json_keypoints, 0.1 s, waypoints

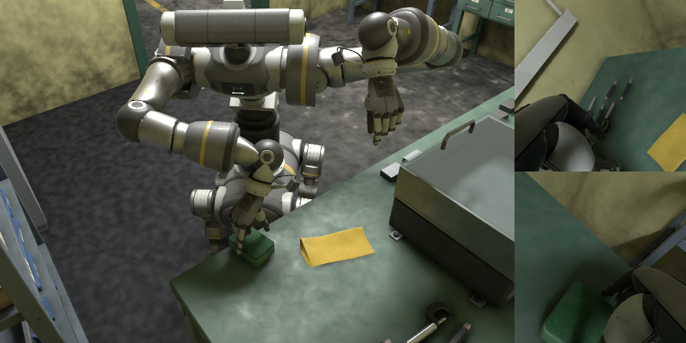R 666 105 896, 8 11 -99, 83 -56 1, 57, tips 13 -9 104, 13 85 105, 6 36 62, -8 34 55, -18 33 50. L 560 350 1142, 0 0 -100, -97 -26 0, 14, tips 12 -21 104, 13 -58 105, 5 -37 63, -8 -34 56, -18 -33 50. Camera 1323 264 1697, -74 -16 -66, -17 98 -4
{"right": {"points": [656.1, 91.2, 1015.0, 634.0, 126.2, 896.0, 697.9, 83.3, 896.4], "thumb": [12.5, -9.0, 103.6], "index": [12.5, 85.1, 105.1], "middle": [5.6, 36.2, 62.0], "ring": [-8.3, 34.0, 55.2], "little": [-17.9, 32.7, 50.0]}, "left": {"points": [559.8, 350.0, 1262.1, 543.2, 345.6, 1142.1, 576.0, 354.4, 1142.0], "thumb": [12.5, -20.8, 104.5], "index": [12.8, -58.0, 105.1], "middle": [5.1, -36.7, 62.5], "ring": [-8.1, -33.7, 55.5], "little": [-17.7, -32.6, 50.0]}}

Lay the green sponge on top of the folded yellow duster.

{"right": {"points": [656.2, 91.1, 1000.3, 634.1, 125.8, 881.3, 697.7, 83.8, 881.7], "thumb": [12.6, -7.8, 104.2], "index": [12.6, 86.9, 105.3], "middle": [5.5, 36.2, 62.9], "little": [-17.7, 32.7, 50.1]}, "left": {"points": [559.4, 350.1, 1262.0, 543.1, 345.6, 1142.0, 575.6, 354.6, 1142.0], "thumb": [12.5, -20.9, 104.5], "index": [11.9, -58.0, 105.4], "middle": [5.0, -36.8, 62.7], "ring": [-8.2, -33.7, 54.7], "little": [-17.5, -32.6, 50.1]}}
